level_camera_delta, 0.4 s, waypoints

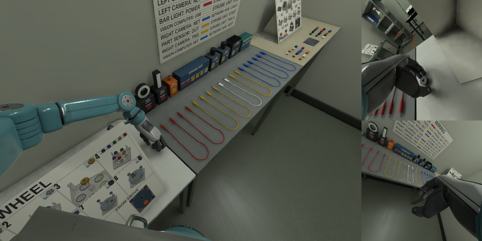R 507 278 260, 0 100 0, -21 0 98, 34, tips 15 22 125, 24 72 125, 6 71 125. L -113 606 340, 0 100 0, -90 0 44, 34, tips 15 -22 124, 23 -72 125, 6 -71 126. Base. Head 10 52. Camera 621, 0 79 61, 100 0 0

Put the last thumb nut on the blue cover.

Rt500500500i500500500m500500500 L500500500500500500485t500492500i500507500m500511500
